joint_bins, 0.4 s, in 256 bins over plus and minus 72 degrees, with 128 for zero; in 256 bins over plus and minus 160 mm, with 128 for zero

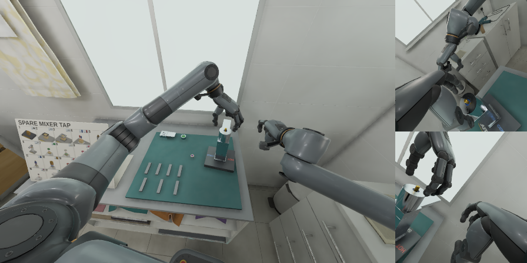R joints 39 71 -51 133 20 -63 73, 571 -141 216, 34 6 -94, 93 13 34, 26, tips 17 17 108, 27 75 109, 6 43 75, -13 40 67. L joints 61 35 -33 92 91 -89 -37, 574 16 250, 1 0 -100, 10 99 0, 64, tips 17 -6 123, 27 -86 124, 6 -87 125, -13 -40 66. Torso joints 645. Base. Head 15 43. Camera 130 21 606, 71 19 -68, 26 -97 0

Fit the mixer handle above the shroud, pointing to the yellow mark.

130 119 125 133 119 98 143 68 128 128 128 128 128 128 128 128 128 128 128 128 135 132 131 109 119 133 137 169 128 128 128 128 128 128 128 128 128 128 128 129 128 128 128 128 128 128
